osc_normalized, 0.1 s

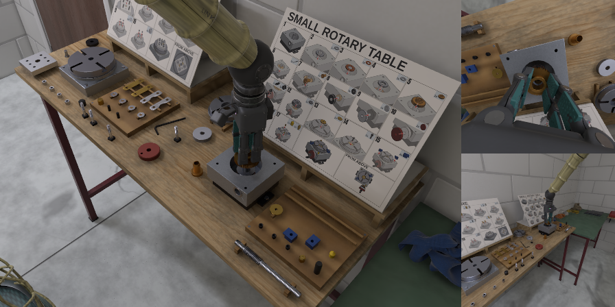R 712 -540 981, 0 0 -100, 57 82 0, 29. Base. Camera 181 -946 1650, 53 45 -71, 65 -76 0

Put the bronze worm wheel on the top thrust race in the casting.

[-0.001, 0.005, -0.004, 0.000, 0.000, 0.000, 0.64, 0.000, 0.000, 0.000]
